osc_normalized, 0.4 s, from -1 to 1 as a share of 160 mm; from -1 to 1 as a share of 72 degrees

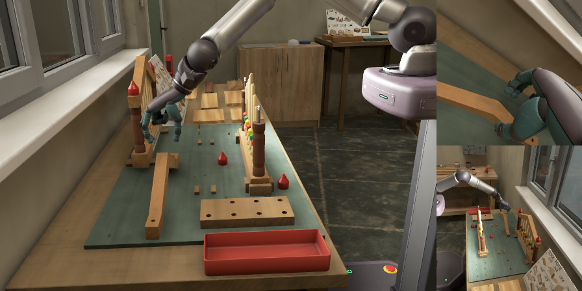R 707 25 178, 0 0 -100, 100 -8 0, 51, tips 15 14 124, 23 80 125, 6 80 126, -9 40 66, -21 39 60. Base. Camera 583 987 510, -2 -94 -35, -100 3 -3

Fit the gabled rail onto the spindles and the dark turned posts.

[0.006, 0.008, 0.001, -0.003, 0.001, 0.006, -0.07, 0.000, 0.000, 0.000, 0.000, 0.000, 0.000, 0.000, 0.000, 0.000, 0.000, 0.000, 0.000, 0.000, 0.000, 0.000, 0.000, 0.000, 0.000]
